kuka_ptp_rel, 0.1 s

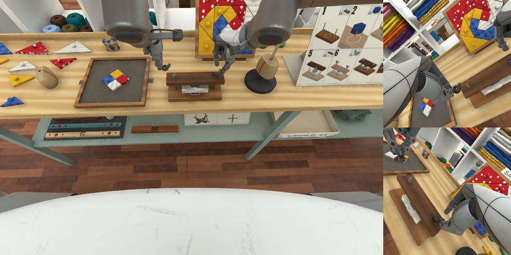R joints 89 63 -87 114 -115 47 -125, 576 -99 980, 2 5 -100, 87 49 4, 9, tips 16 33 134, 16 69 135, 7 47 80, -11 44 71. L joints 89 56 -75 122 -120 84 -90, 543 102 1020, 2 0 -100, -100 -5 -2, 0, tips 17 -41 134, 18 -55 136, 7 -49 68, -11 -47 60. Torso joints 710. Base. Head 0 62. Camera 120 1 1390, 47 0 -88, 0 -100 0

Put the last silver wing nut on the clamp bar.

R: PTP_REL {A1 -0.59, A2 0.03, A3 1.36, A4 -0.24, A5 1.44, A6 -1.83, A7 1.26}
R: GRIP(4.1)
R: SET_thumb({thumb_x 0.0, thumb_y 3.0, thumb_z -1.0})
R: SET_index({index_x 0.0, index_y -3.1, index_z -1.0})
R: SET_middle({middle_x 0.1, middle_y -0.1, middle_z -1.4})
R: SET_ring({ring_x 0.0, ring_y 0.0, ring_z -1.1})
L: PTP_REL {A1 -0.05, A2 -1.90, A3 -0.35, A4 -1.59, A5 -0.07, A6 2.13, A7 2.98}
L: GRIP(0.3)
